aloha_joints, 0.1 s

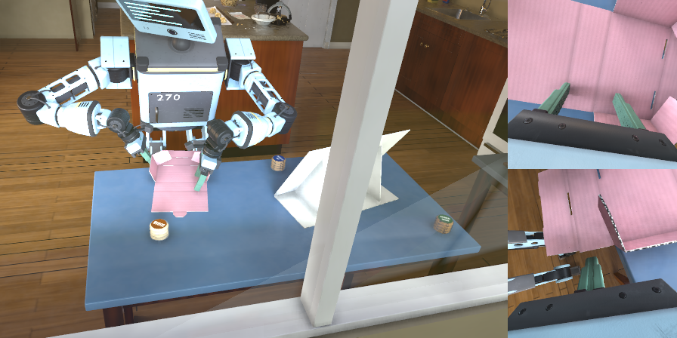R joints 83 64 -75 141 69 -59 -9, 332 -138 -7, 6 53 -85, 99 -12 -1, 0. L joints 102 23 -75 93 83 -80 -33, 517 16 16, -5 -34 -94, -99 15 0, 80. Torso joints 331. Base. Camera 1790 -167 882, -81 25 -53, 24 97 8
[1.787, 0.403, -1.317, 1.615, 1.449, -1.394, -0.578, 0.73, 1.456, 1.111, -1.308, 2.469, 1.208, -1.026, -0.154, 0.00, 0.331, 0.000, 0.000, 0.000]

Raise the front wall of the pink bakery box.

[1.778, 0.401, -1.324, 1.612, 1.442, -1.387, -0.584, 0.73, 1.442, 1.068, -1.316, 2.457, 1.160, -1.030, -0.123, 0.00, 0.331, 0.000, 0.000, 0.000]
